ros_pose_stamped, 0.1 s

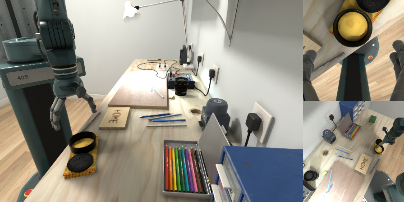R 414 43 120, 0 0 -100, 13 -99 0, 103, tips 0 -59 122, 10 59 123, -10 58 123. Camera 892 -67 381, -69 58 -43, 65 76 0
pose: {position: {x: 0.4137, y: 0.0432, z: 0.1195}, orientation: {x: -0.998, y: -0.065, z: -0.002, w: 0.001}}
gripper: {position: 0.1033}
thumb: {thumb_x: 0.0000, thumb_y: -0.0593, thumb_z: 0.1219}
index: {index_x: 0.0097, index_y: 0.0586, index_z: 0.1230}
middle: {middle_x: -0.0097, middle_y: 0.0583, middle_z: 0.1231}

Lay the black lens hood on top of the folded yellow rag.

pose: {position: {x: 0.4127, y: 0.0431, z: 0.1371}, orientation: {x: -0.998, y: -0.065, z: 0.001, w: 0.001}}
thumb: {thumb_x: 0.0000, thumb_y: -0.0593, thumb_z: 0.1220}
index: {index_x: 0.0097, index_y: 0.0588, index_z: 0.1231}
middle: {middle_x: -0.0097, middle_y: 0.0583, middle_z: 0.1232}
